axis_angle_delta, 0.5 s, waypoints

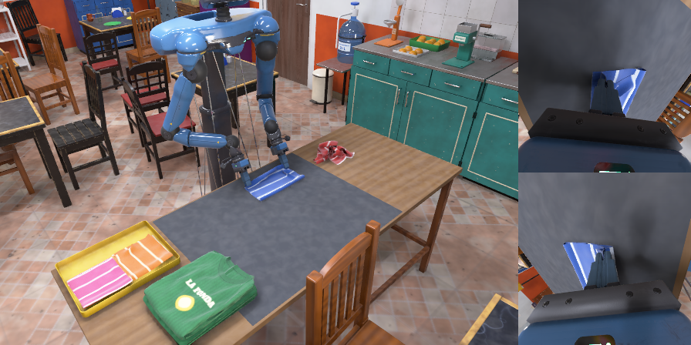R 309 -129 830, 53 -2 -85, -85 3 -53, 3. L 321 125 830, 53 -2 -85, 85 -4 53, 3. Base. Camera 1600 -1104 1981, -64 52 -56, 65 76 -3

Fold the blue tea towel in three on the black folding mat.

right position: 2.2 -0.2 3.3; rotation: 0.16 0.89 -0.42 1.1; gripper: 0.2
left position: 1.8 0.0 2.7; rotation: 0.15 0.89 -0.44 1.1; gripper: 0.0
base: 0.0 0.0 0.0
